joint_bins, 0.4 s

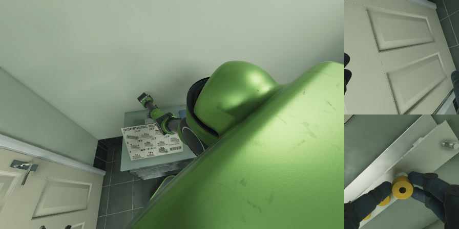R joints 18 32 48 -22 -112 -37, 553 -414 88, 3 2 -100, 96 28 3, 20, tips 0 -20 145, 12 17 147, -12 18 146. L joints 36 -13 114 2 -96 -21, 427 422 153, 68 18 -71, -68 -18 -71, 126, tips 0 75 145, 12 -74 147, -12 -74 147. Torso joints 786. Base. Head -52 55. Camera 79 -57 961, 35 -45 -82, -79 -61 0

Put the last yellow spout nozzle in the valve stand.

128 129 126 128 129 129 10 128 128 128 128 128 128 128 128 128 128 128 127 128 129 128 255 128 128 128 128 128 128 128 128 128 128 128 128 128 128 128
